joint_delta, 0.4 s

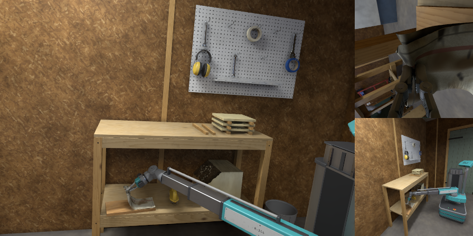R joints 56 194 201 53 -68 15, 704 -700 499, 82 11 -56, -56 -8 -83, 2. Torso joints 109. Camera 760 760 1242, -22 -96 -17, -97 21 8

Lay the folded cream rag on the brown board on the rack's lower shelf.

R461516516352484579498
